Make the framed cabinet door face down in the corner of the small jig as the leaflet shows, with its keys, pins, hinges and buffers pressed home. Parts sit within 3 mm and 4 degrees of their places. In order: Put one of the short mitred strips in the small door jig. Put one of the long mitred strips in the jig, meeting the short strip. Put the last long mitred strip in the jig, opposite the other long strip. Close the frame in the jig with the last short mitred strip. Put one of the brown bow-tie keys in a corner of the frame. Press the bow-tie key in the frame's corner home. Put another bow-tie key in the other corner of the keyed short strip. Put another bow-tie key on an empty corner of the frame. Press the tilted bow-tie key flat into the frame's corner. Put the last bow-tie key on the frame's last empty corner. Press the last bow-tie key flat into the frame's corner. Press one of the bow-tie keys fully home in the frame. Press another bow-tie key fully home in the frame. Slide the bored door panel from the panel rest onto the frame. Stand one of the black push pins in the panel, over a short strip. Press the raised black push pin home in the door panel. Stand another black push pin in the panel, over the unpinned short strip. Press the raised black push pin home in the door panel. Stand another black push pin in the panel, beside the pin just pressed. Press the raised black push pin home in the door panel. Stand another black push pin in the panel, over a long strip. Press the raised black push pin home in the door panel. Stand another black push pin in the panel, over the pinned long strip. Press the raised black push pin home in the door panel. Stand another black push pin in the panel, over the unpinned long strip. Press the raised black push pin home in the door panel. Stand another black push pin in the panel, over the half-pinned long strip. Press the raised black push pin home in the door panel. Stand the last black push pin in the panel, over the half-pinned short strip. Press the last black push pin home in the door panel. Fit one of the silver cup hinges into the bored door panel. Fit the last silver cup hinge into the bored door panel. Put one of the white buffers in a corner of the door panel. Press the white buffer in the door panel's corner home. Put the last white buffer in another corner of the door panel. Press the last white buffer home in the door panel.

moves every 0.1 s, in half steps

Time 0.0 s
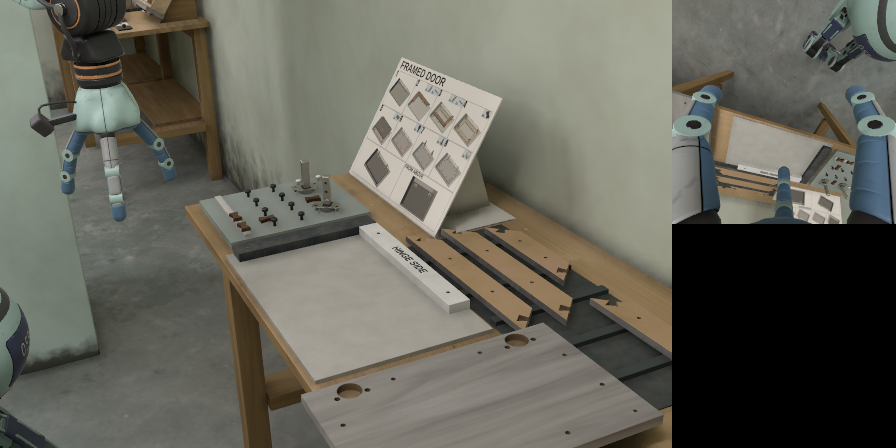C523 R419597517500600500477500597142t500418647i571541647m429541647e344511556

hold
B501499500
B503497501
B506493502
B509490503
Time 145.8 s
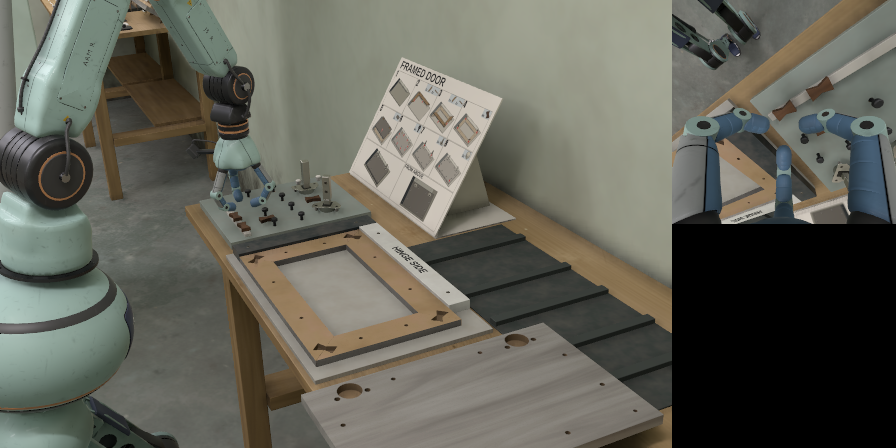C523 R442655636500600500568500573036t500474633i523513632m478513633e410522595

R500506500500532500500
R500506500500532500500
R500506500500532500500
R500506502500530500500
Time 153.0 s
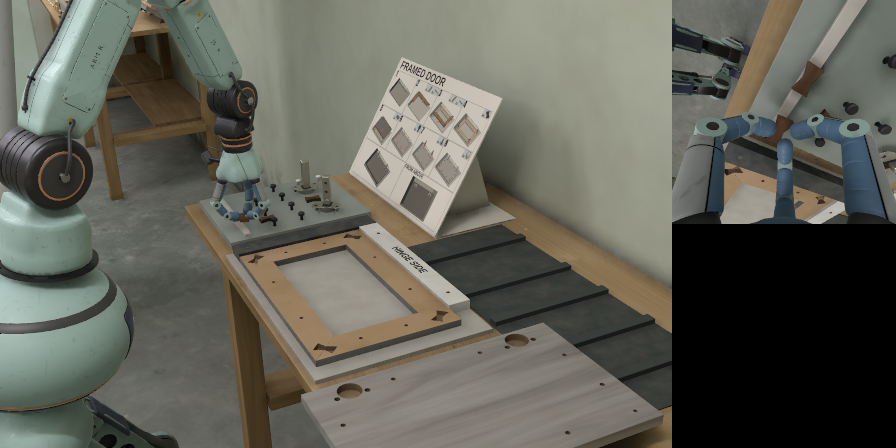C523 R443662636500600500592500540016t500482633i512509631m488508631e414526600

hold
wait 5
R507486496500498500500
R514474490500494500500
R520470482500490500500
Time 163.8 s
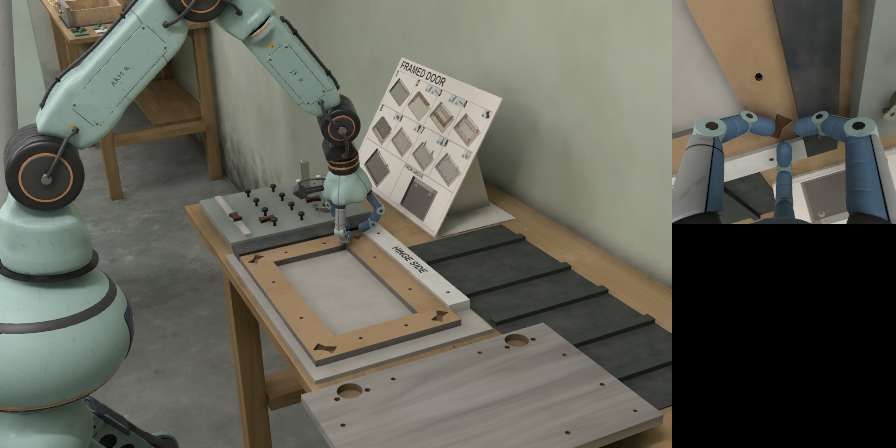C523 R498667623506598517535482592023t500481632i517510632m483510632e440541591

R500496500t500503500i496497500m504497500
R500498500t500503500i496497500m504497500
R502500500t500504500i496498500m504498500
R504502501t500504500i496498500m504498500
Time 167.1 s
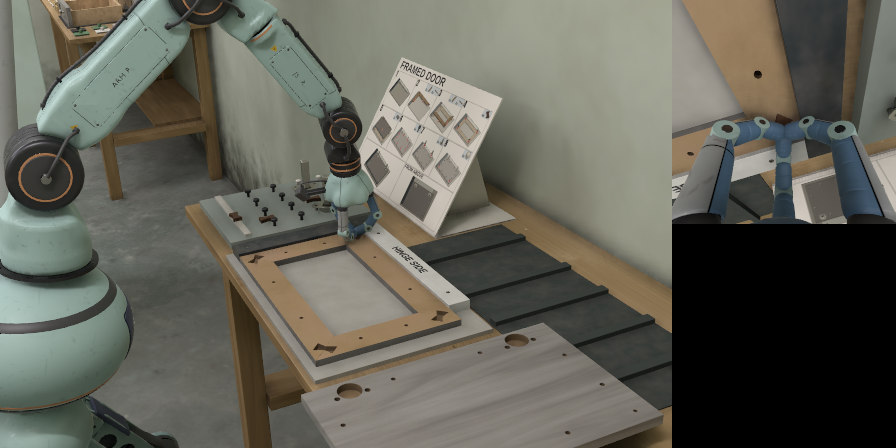C523 R498668623506598517535482592000t500493633i506504634m493503634e440542592

R500510500
hold
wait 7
R502502501499500502500t500503498i494496496m506497496
R500502502495500503500t500497499i501500498m499501498
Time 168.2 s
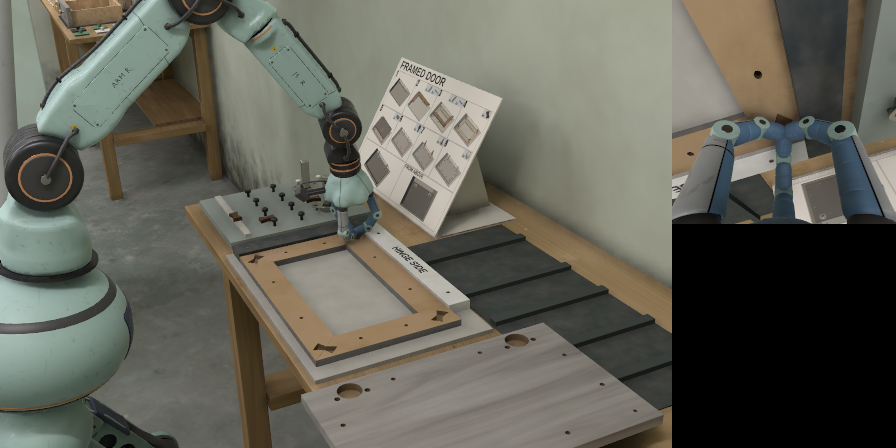C523 R498668623506598516535482592000t500493633i506504634m493503634e441542592

R500498502491500504500t500488500i510506499m490506499
R500492502489500505500t500485501i514508499m486509499
R501486504487500505500t500487501
R499484502487500505500
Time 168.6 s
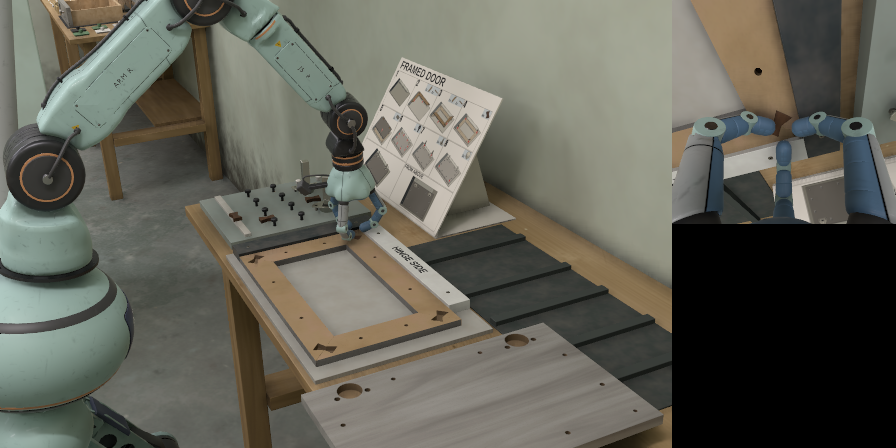C523 R498667624503600509536491593026t500479634i518510632m482510632e440543594

R500484502488500503500t500497499
R500486500490500502500t500499499
R500490500492502502500
R500494500494502501500
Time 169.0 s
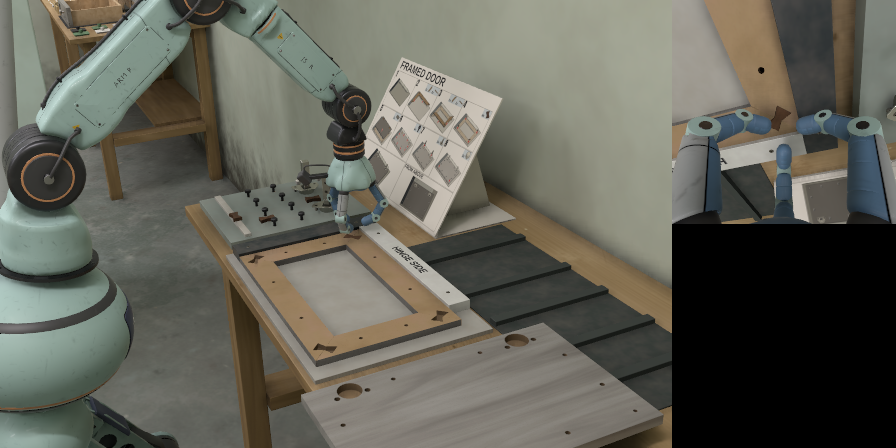C523 R498664624501600501537499593032t500476633i520512633m479512632e440543595

hold
hold
R502500500
hold
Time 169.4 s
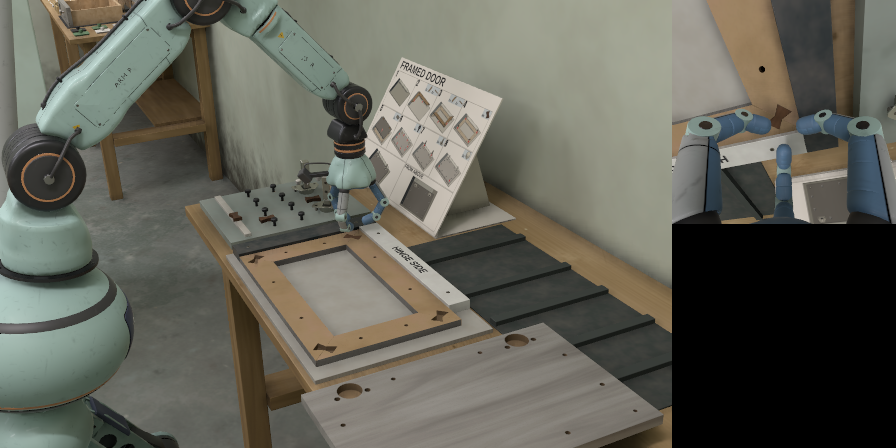C523 R498663624500600500537500593032t500476632i520512633m479512632e440543595

R500500500t500503501
Rt500502502
hold
Rt500502502
Rt500502502
hold
Rt500502502
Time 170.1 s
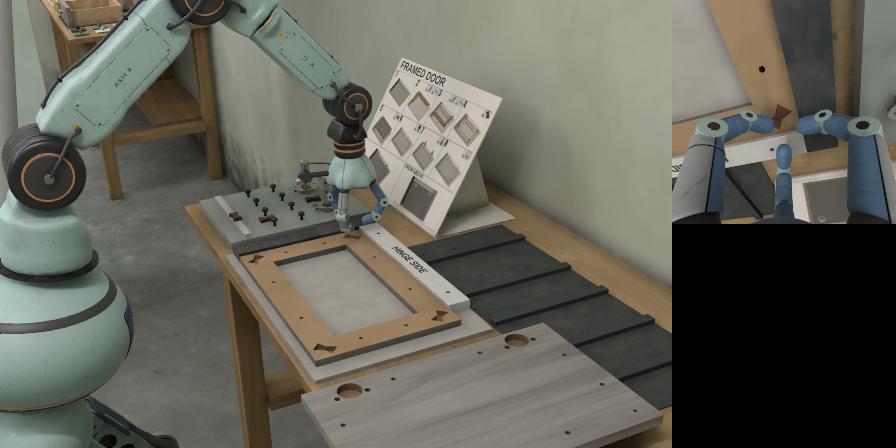C523 R498663624500600500537500593029t500479636i520512633m479512632e440543595

hold
Rt500502502
hold
Rt500502502
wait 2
Rt500502501
Rt500503500
Rt500503500
Rt500504499
Rt500504499
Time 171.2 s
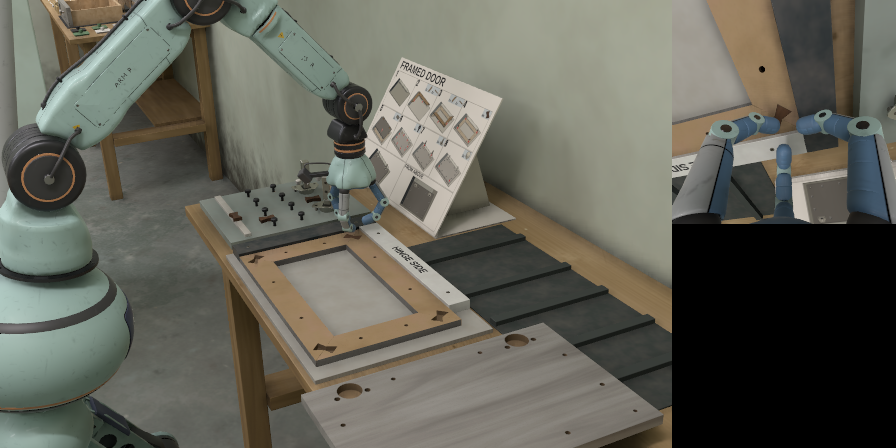C523 R498663624500600500537500593025t500486640i520512633m479512632e440543595

Rt500504499
Rt500504499
Rt500504499
Rt500504499
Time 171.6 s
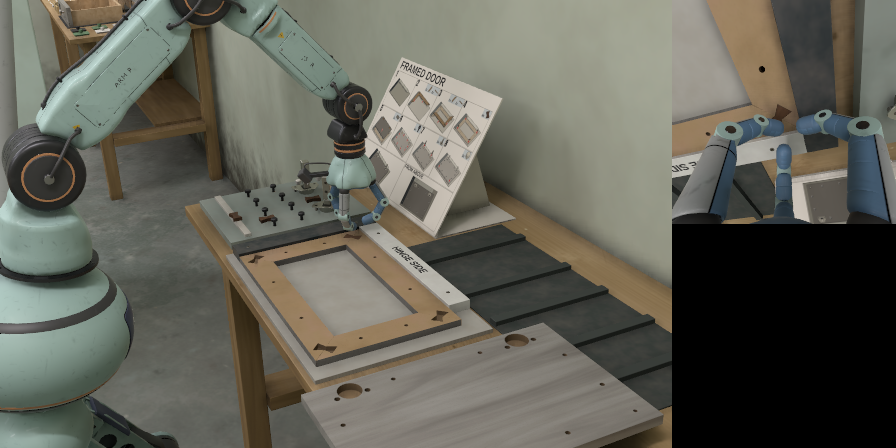C523 R498663624500600500537500593022t500491638i520512633m479512632e440543595

Rt500504499
Rt500504499
Rt500504499
Rt500504499
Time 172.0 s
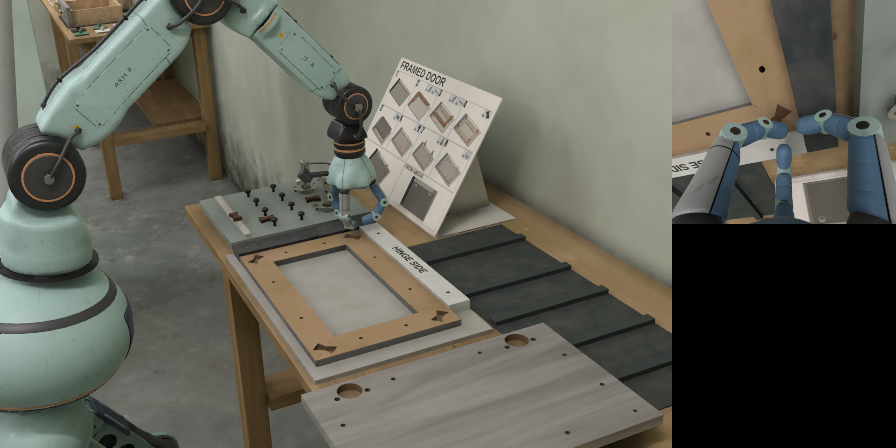C523 R498663624500600500537500593018t500496637i520512633m479512632e440543595

Rt500504498
Rt500503499
R500498500
R499490494
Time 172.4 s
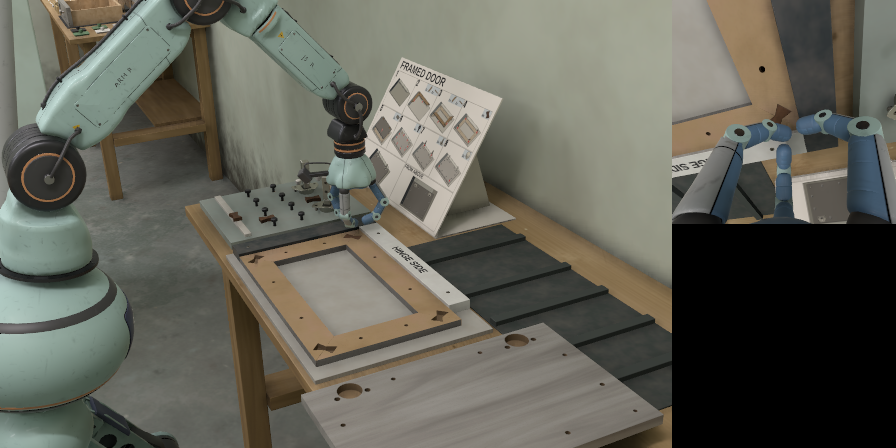C523 R498663623500600500537500593016t500501636i520512633m479512632e440543595

R496482491
R495478489
R495480489
R498488492
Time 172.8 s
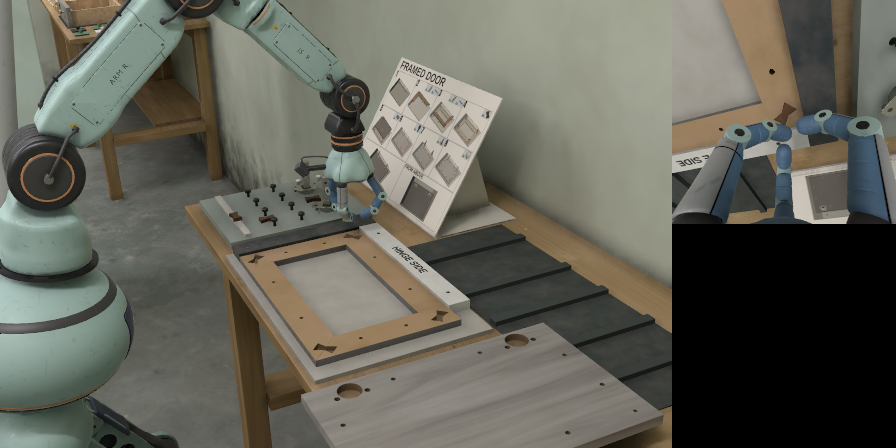C523 R497659621501600500537500593016t500501636i520512633m479512632e437540593

hold
R500500500
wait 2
Rt500505501i496499503m502499505
Rt500517501i496500514m503498515
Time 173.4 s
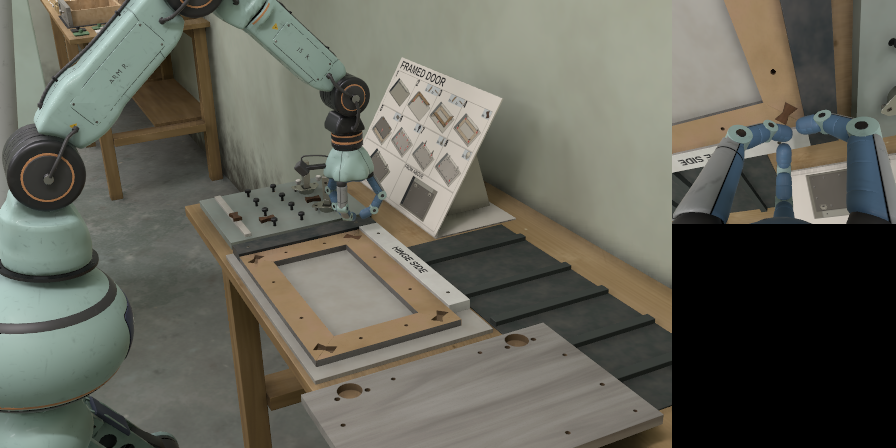C523 R497659621501600500537500593017t500504637i519512635m480512636e437539593

Rt500527496i498502521m501499521
Rt500526494i494500517m505496516
Rt500517493i493499508
Ri493498502
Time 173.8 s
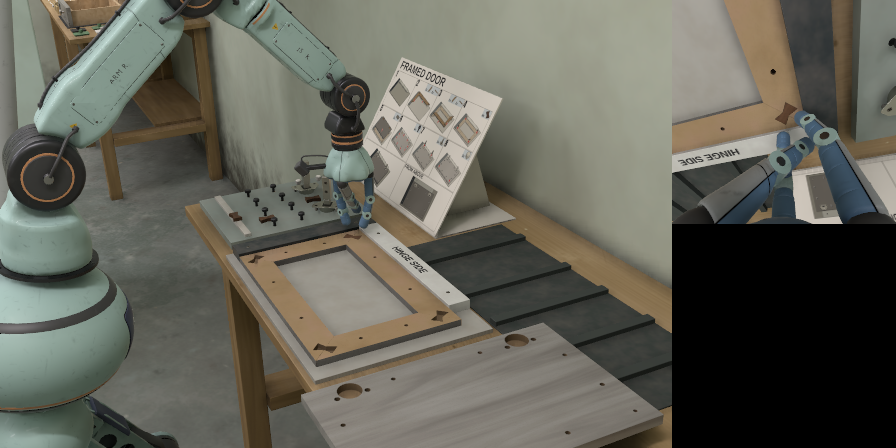C523 R497659621500600500537500593032t500532632i515513655m482509655e437539593

Ri496499500m503498500
Rt500497503i497498496m503498496
Rt500488508i496495485m505498485
Rt500475514i500496467m502500467
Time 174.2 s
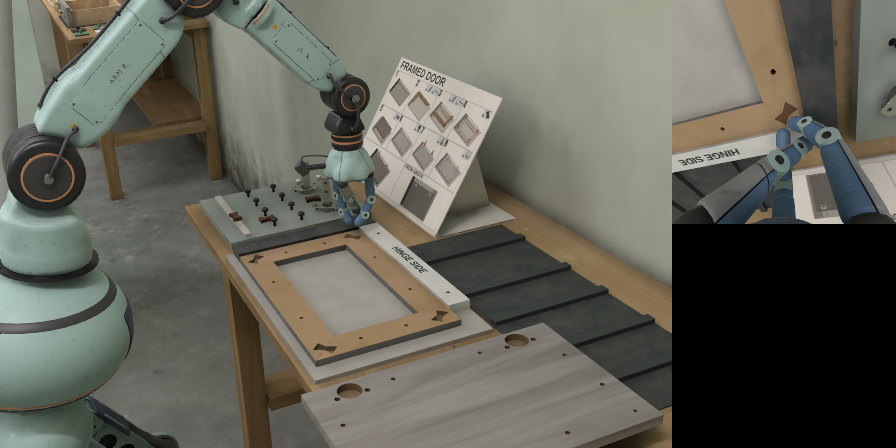C523 R497659621500600500537500593016t500526636i507508646m490505646e437539593

Rt500474512i504498460m498502460
Rt500479508i508503472m493504470
Rt500483508i503504481m497505482
Rt500491504i503503493m497503496
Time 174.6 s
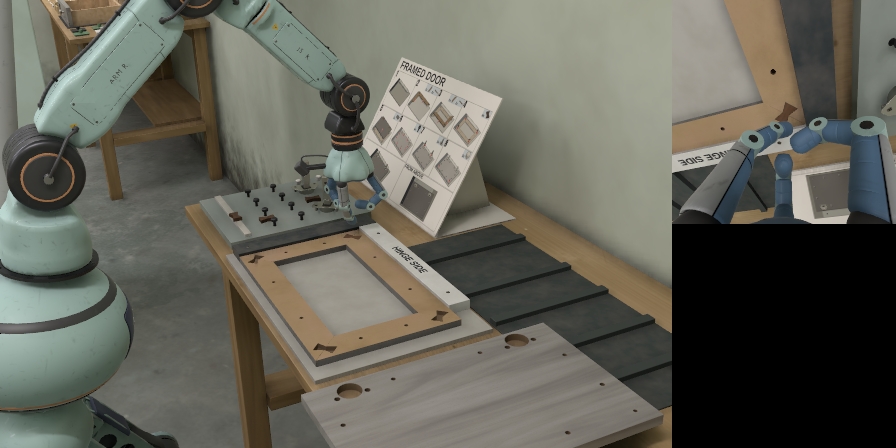C523 R497659621501600500537500593008t500503646i515508611m485509610e437539593

Ri503501497m498502498
Rt500498501
Ri501500499
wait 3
R500504500
R500508500
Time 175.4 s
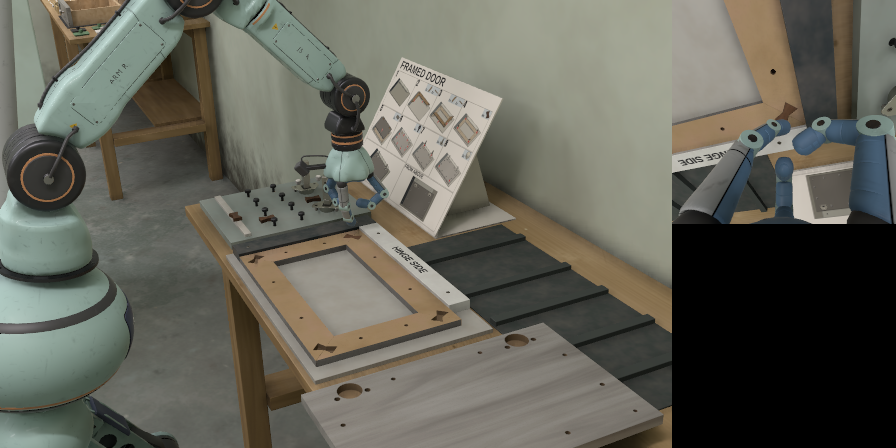C523 R497659621501600500537500593010t500500647i517509608m484510609e437539593

R500512502
R500514502
R500514502
R500512502
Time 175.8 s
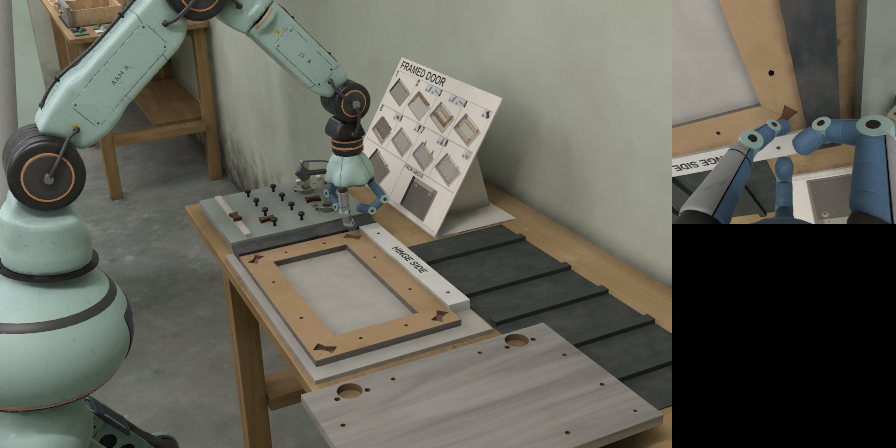C523 R497662621500600500537500593010t500500647i517509608m484510609e438541594

R500510500
R500508500
hold
hold
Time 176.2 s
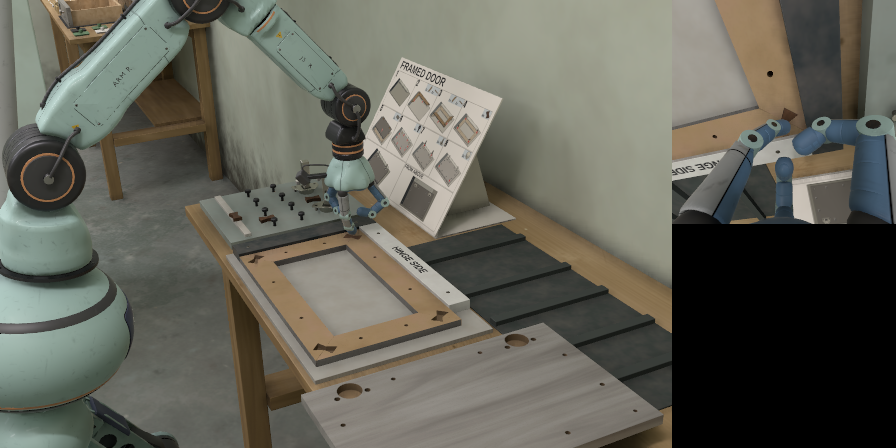C523 R498663621500600500537500593010t500500647i517509608m484510609e439542594

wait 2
R500502500
R500502498
R500502498
R501502498
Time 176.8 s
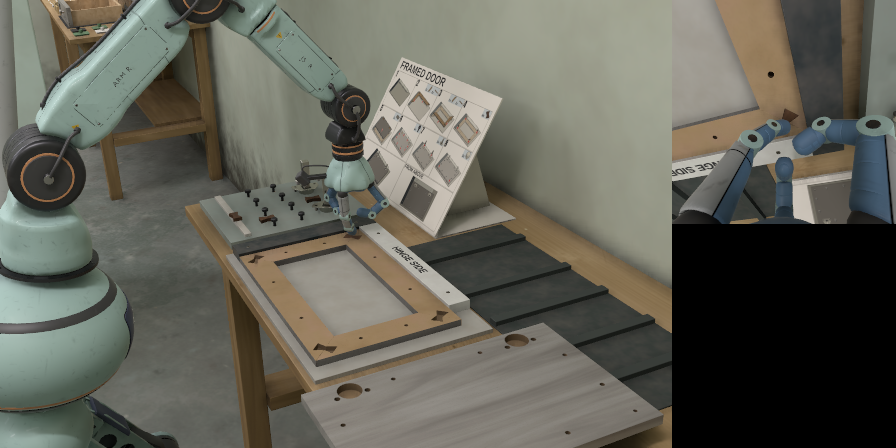C523 R497664621500600500537500593010t500500647i517509608m484510609e439542594

R502504500
R500504500
hold
R500502500
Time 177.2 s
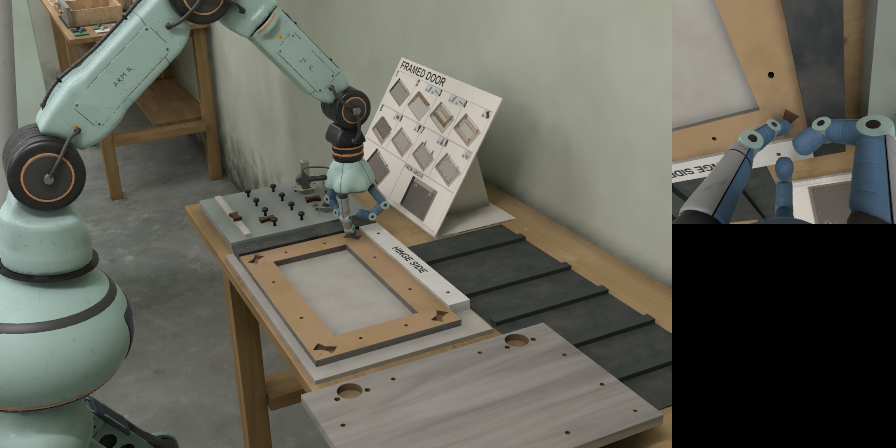C523 R498664621500600500537500593010t500500647i517509608m484510609e440542594

R500504502
hold
R500504500
hold
R500500500
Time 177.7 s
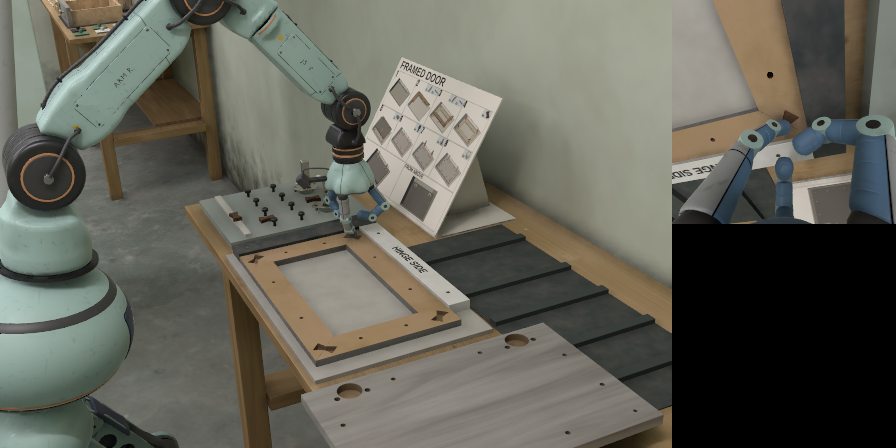C523 R498665621501600500537500593010t500501647i517509608m484510609e440543595

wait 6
R500504500
R500508500
R500512500t500499500
R500514500
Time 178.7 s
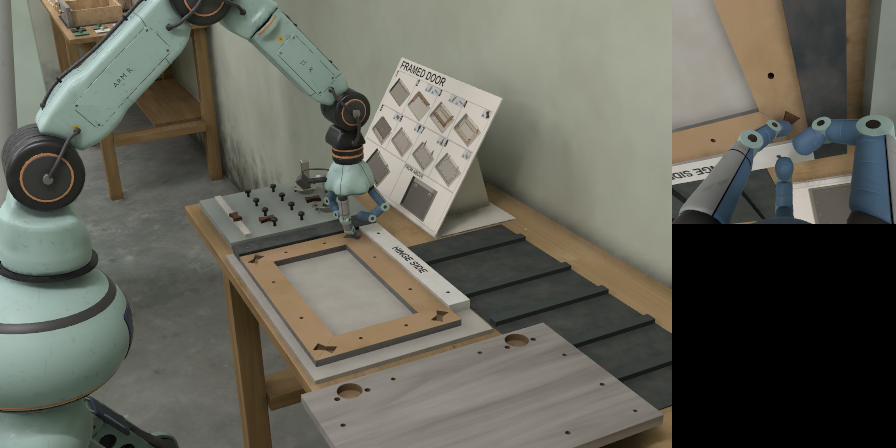C523 R497665621501600500537500593010t500502645i517509608m484510609e440543595

R500512502
hold
Rt500497502
R500512502
Rt500497503
hold
Rt500496503
Rt500495503
Rt500495504
Rt500494504
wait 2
R500516502t500493504
R500520502
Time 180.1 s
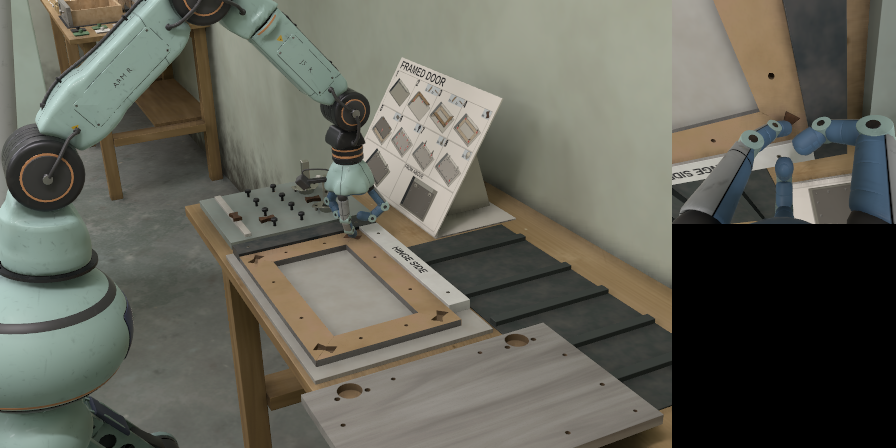C523 R497665621501600500537500593011t500502646i517509608m484510609e440543595

R500522502t500492504
R501524504
Rt500491505
hold
R501524504t500491506
Rt500490506
R501526504
hold
Rt500489507
R501524504
Rt500488507
Rt500487507
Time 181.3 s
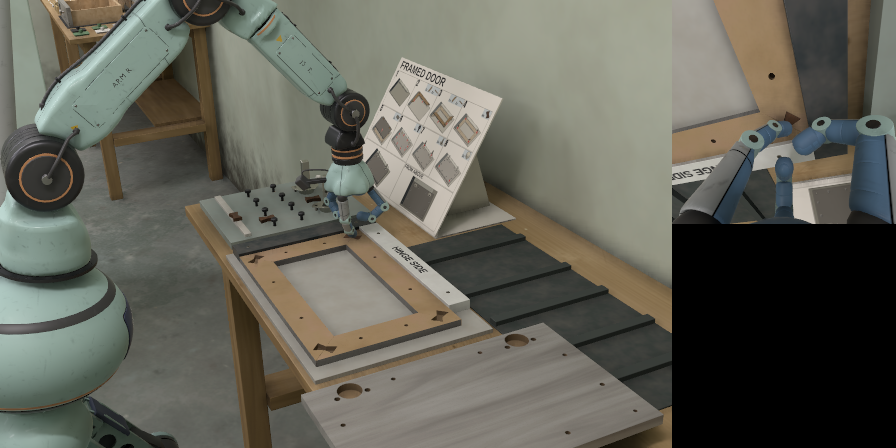C523 R497665621501600500537499593011t500502646i517509608m484510609e440543595

hold
Rt500486507
hold
R502504501t500486507
R502506501t500485507
R500506502t500487506
R498496500500502502500
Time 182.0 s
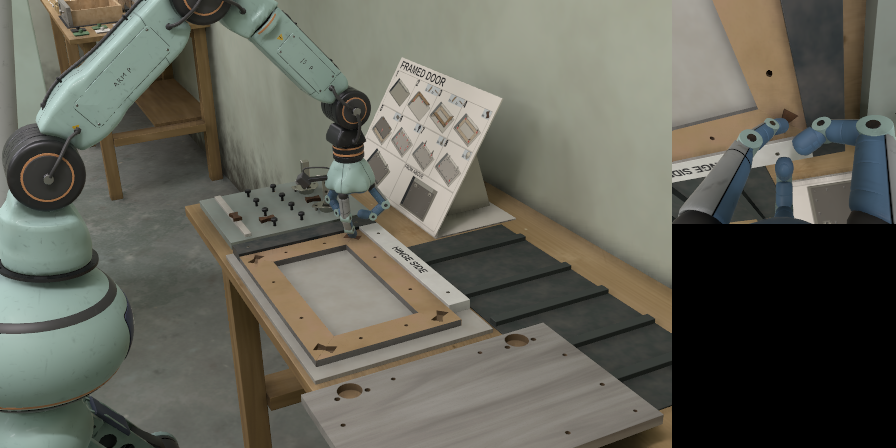C523 R498665622501600500537499593011t500497648i517509608m484510609e440543595

R493484498500504502500
R489476497500508500500t500493503
R483472498500508500500t500507497
R475472498498508500500t500510495
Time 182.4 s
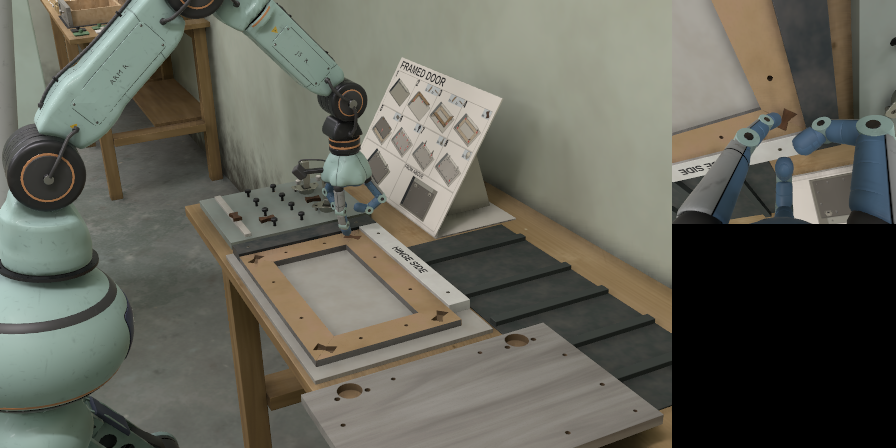C523 R496660621500600501541499591017t500489652i517509608m484510609e437539593

R471476499498508500500t500510495
R471480499500508500500t500506497
R474484496500506500500
R479490497500504502500t500502499
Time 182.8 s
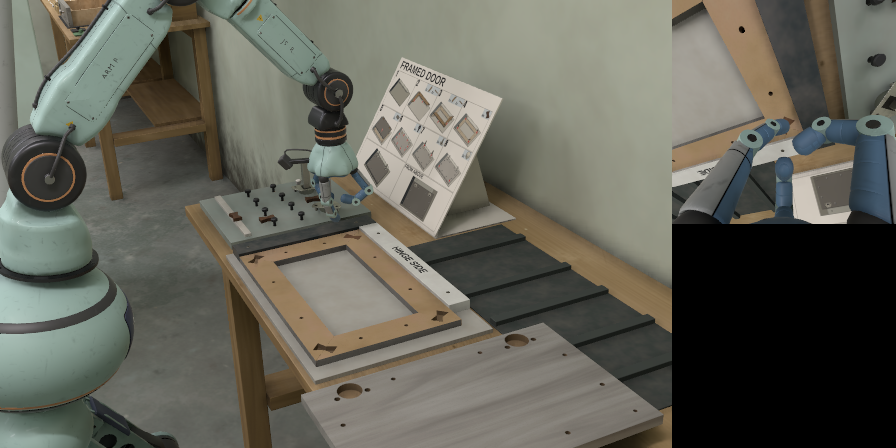C523 R489655621501600500546500589010t500499647i517509608m484510609e431534592

R485496498500504502500
hold
R498500500
hold
hold
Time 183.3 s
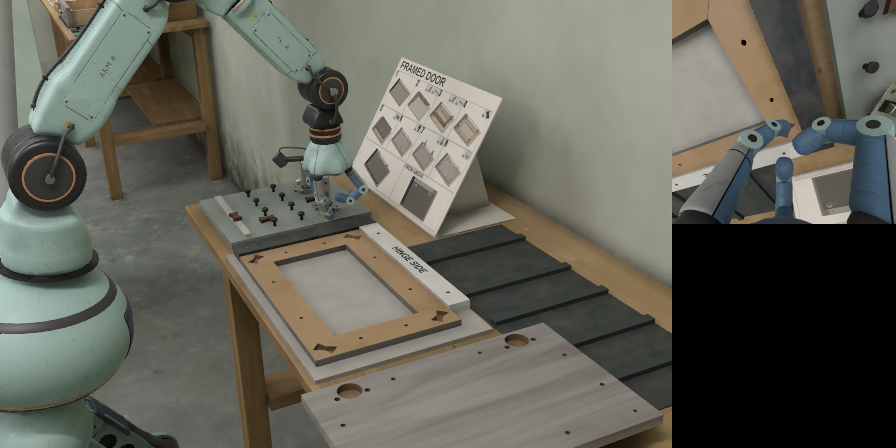C523 R487655620500600500548500588009t500500647i517509608m484510609e430533592

Rt500498501i500501502m499500502
Rt500481506i506504517m494503517
Rt500459508i524514535m476514535
Rt500432501i545526535m455526535
Rt500439495i547527520m453527520
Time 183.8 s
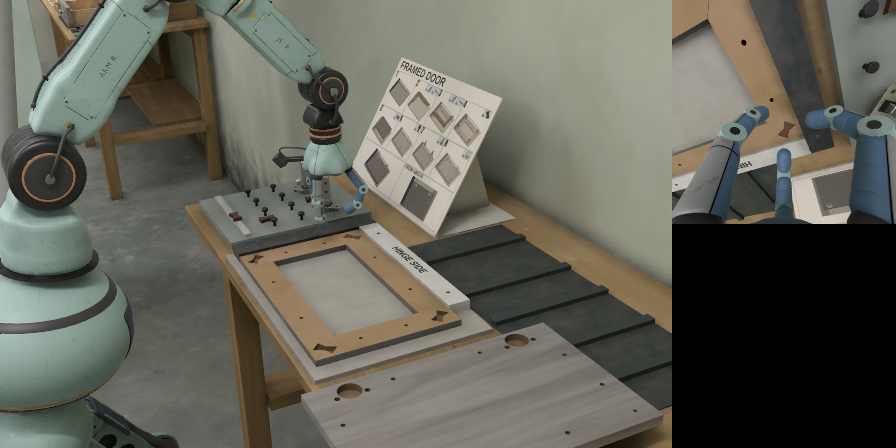C523 R487655620500600500548500588049t500471655i530517636m470517636e430533592

Rt500461492m468518504
Rt500483494i514508498m486508498
hold
hold
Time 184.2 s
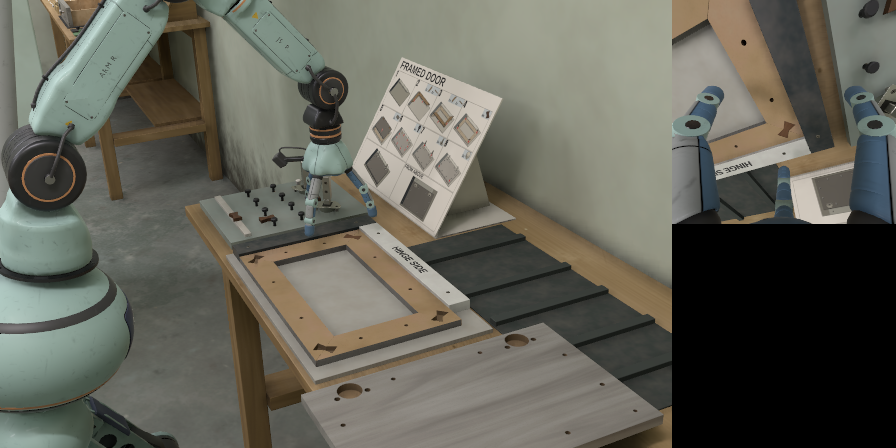C523 R487655620500600500548500588142t500419647i570540647m429541647e430533592

R486500503500502500500t500509500i492496500m508496500
R473498509500508500500t500514500i490494500m510494500
R458496515500512500500i490494500m509495500
R451496519500514500500t500507499i491495499m508495499
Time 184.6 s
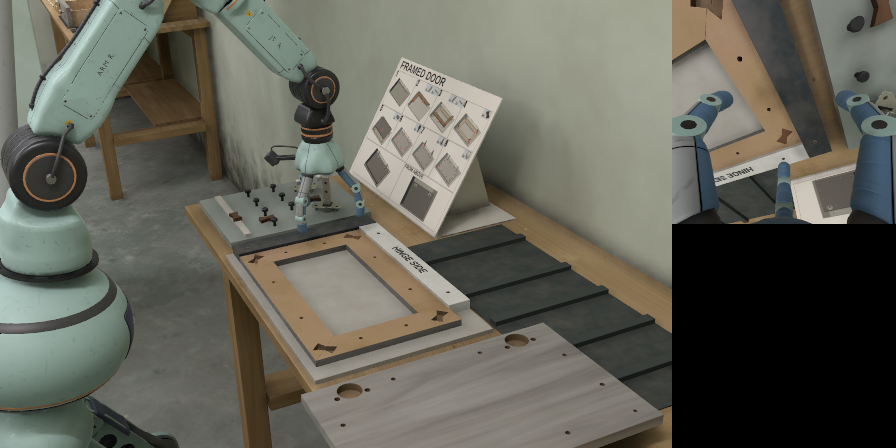C523 R482654622500600500552500585124t500431647i561535647m439535647e427531592

R447498520500516500500t500505500i491495500m508495500
R448498521500518500500t500505500i490494500m509495499
R448498523500518500500t500506500i490494500m509495500
R449500525500516500500t500507500i490494500m510495500
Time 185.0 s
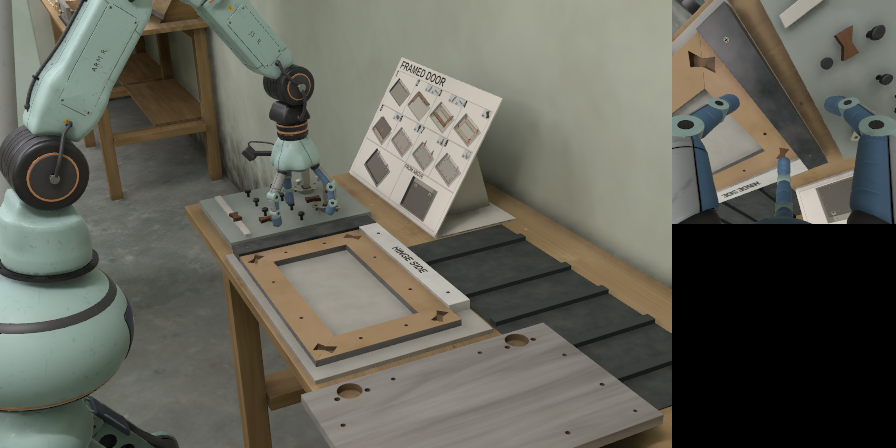C523 R471654627501600500563500578103t500438647i549528647m449529647e422527593

R449500525500516502500t500508500i490494500m510494500
R453498524500518502500t500508500i490494497m510494500
R453498526500518500500t500508500i490494493m510494496
R450500529500516500500t500508500i490494489m510494491
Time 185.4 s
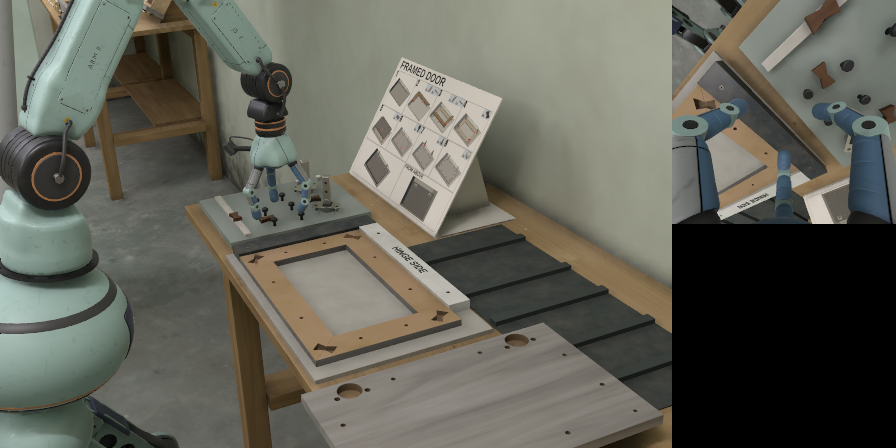C523 R460654632501600500573500569077t500448647i536521644m461522646e417525595

R452502531500516502500t500508500i489494489m512493487
R456504530500518502500t500512494i490494493m510494490
R458506531500520500500t500512490i497498496m508495494
R457508535500520500500t500512488i498499499m503499498
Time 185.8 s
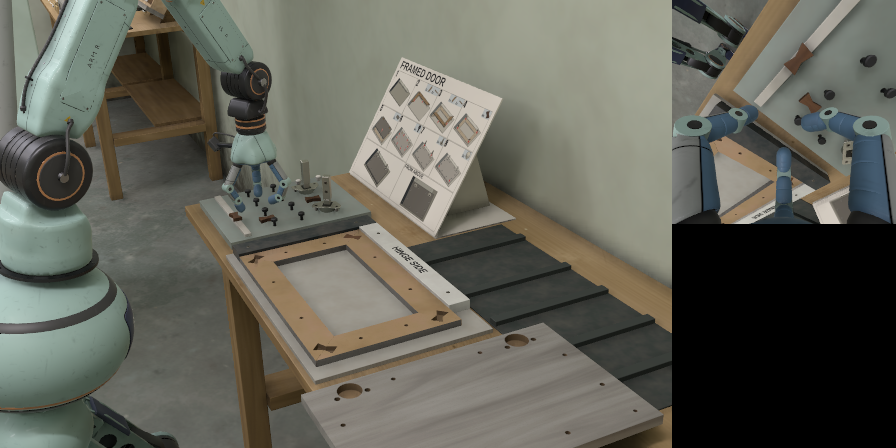C523 R450654639501600499581500558049t500462641i525514633m474515633e413525597

R457514535502520501500t500511491i498499499m503498499
R459518535502518501500t500508495m502499500
R463518532500516500500t500501502i497499499m503498499
R468516529500514500500t500497504i495497498m506497498
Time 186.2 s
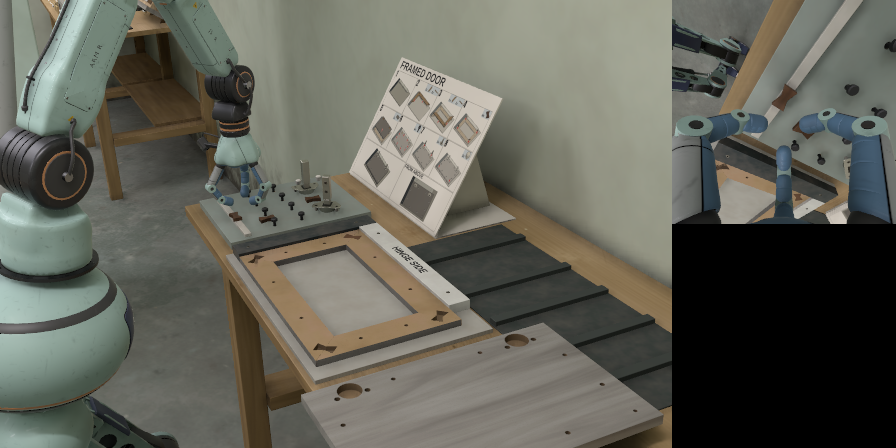C523 R441658647501600500589500546038t500472633i523513632m477513633e412526602

R479512522500512502500t500498500i499500500m500500501
R487510514500508502500t500502497i501500501m498501501
R493506506t500505497
hold
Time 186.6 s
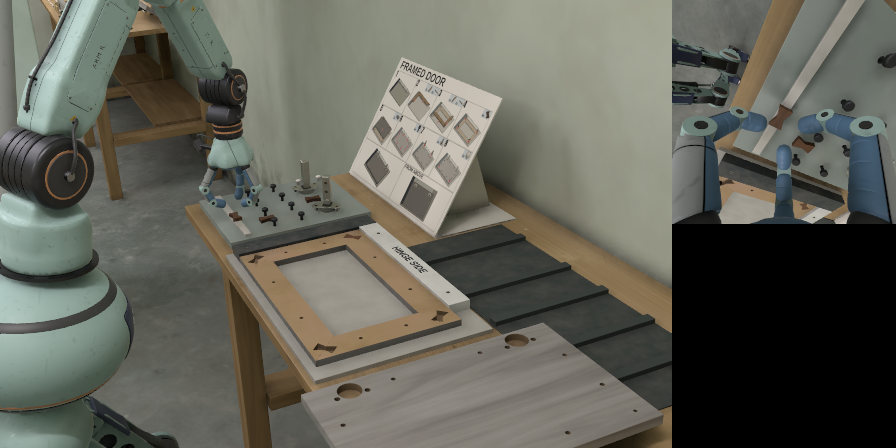C523 R437660650500600500592500540037t500472633i522513632m478513633e412527605

hold
R500498500
hold
hold
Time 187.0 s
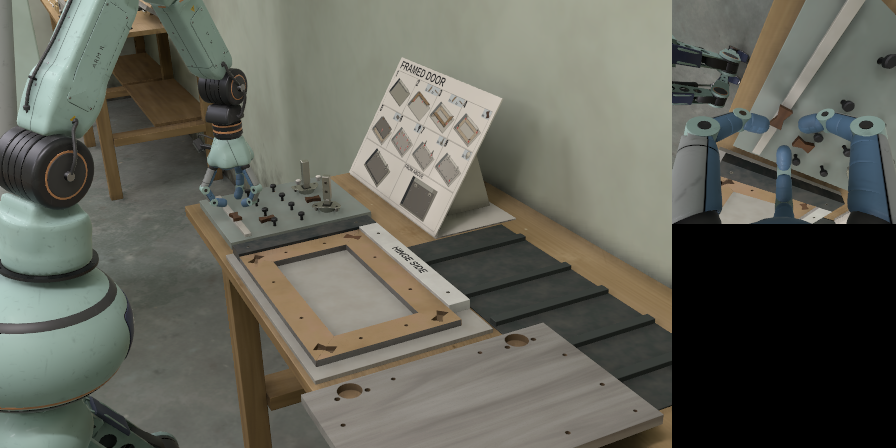C523 R437660650500600500591500540036t500474633i523513633m477513633e411527605

hold
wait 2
R500512500
R500522500
R500528498
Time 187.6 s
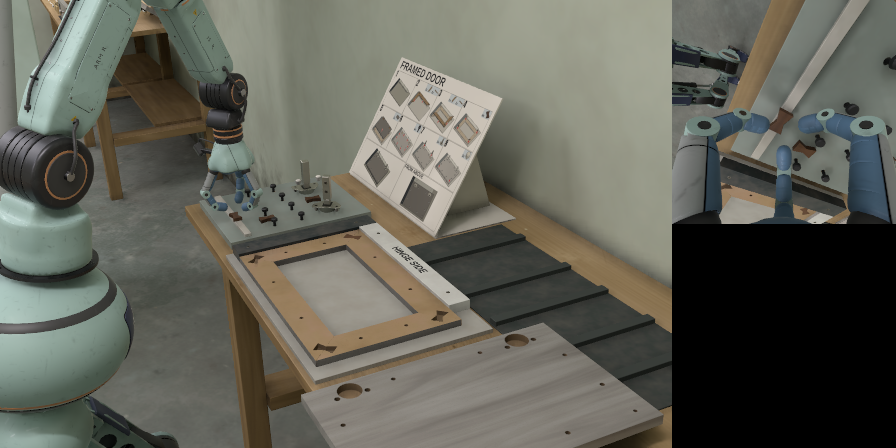C523 R437663650500600500591500540036t500474633i523513633m477513633e412528606

R500526498
hold
R500504500
hold
hold
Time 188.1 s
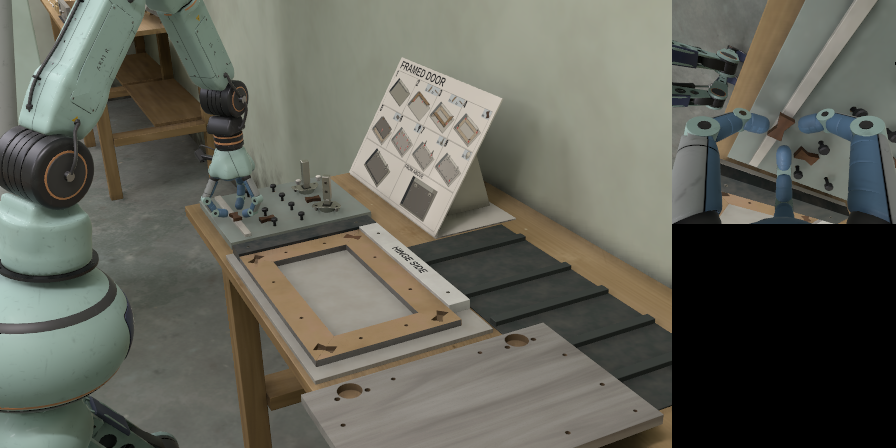C523 R437666650500600500591500540036t500474633i523513633m477513633e414530608

hold
R500502500
hold
R500504500
R500506500
